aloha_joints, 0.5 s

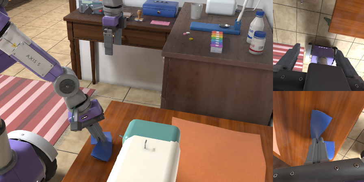R joints 16 62 13 84 -58 19 -78, 604 -167 793, 37 16 -92, -83 -39 -40, 3. L joints -10 45 -8 80 -17 57 14, 544 151 965, 0 0 -100, 0 -100 0, 94. Torso joints 238. Camera 872 -837 1390, -20 84 -51, 97 25 3
[-0.180, 0.789, -0.148, 1.402, -0.290, 1.002, 0.237, 1.00, 0.280, 1.083, 0.219, 1.475, -1.018, 0.328, -1.354, 0.03, 0.238]

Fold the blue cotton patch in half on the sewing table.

[-0.180, 0.790, -0.149, 1.402, -0.291, 1.001, 0.238, 1.00, 0.028, 1.062, -0.303, 1.727, -0.902, -0.370, -1.252, 0.00, 0.239]
